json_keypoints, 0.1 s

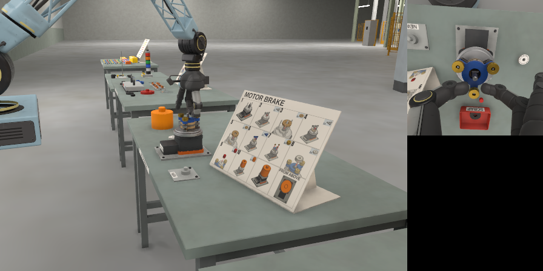R 724 179 151, 0 0 -100, 12 99 0, 22, tips 0 -24 158, 30 124 158, 0 21 160, -30 124 158. Base. Camera 186 -1097 472, 40 87 -28, 91 -42 0
{"arm": {"points": [724.4, 179.2, 270.9, 721.6, 158.3, 150.9, 726.7, 200.1, 150.9], "thumb": [0.0, -23.9, 157.9], "index": [30.3, 123.6, 158.0], "middle": [0.0, 21.5, 160.0], "ring": [-30.3, 123.8, 157.9]}, "base": [0.0, 0.0, 0.000]}

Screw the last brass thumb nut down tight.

{"arm": {"points": [736.6, 163.1, 270.7, 733.5, 142.8, 150.7, 738.5, 183.7, 150.8], "thumb": [0.0, -23.5, 157.4], "index": [30.3, 124.1, 157.0], "middle": [0.0, 21.2, 160.1], "ring": [-30.3, 123.4, 158.3]}}
